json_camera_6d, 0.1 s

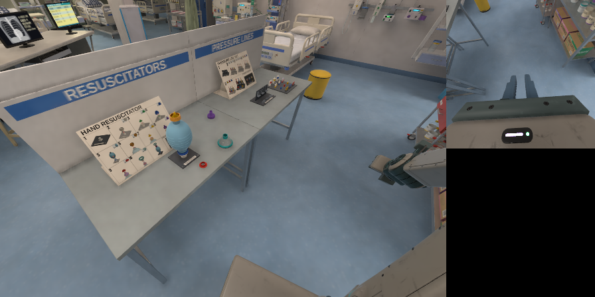R 577 78 631, 48 11 87, 74 49 -47, 17. Base. Camera 735, 0 -72 -69
{"arm": {"position": [0.577, 0.078, 0.631], "rotation": [0.479, -0.863, -0.159, 0.735, 0.493, -0.465], "gripper": 0.017}, "base": [0.000, 0.000, 0.000]}

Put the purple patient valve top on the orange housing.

{"arm": {"position": [0.578, 0.078, 0.632], "rotation": [0.479, -0.863, -0.158, 0.735, 0.493, -0.465], "gripper": 0.017}, "base": [0.053, 0.000, 0.000]}
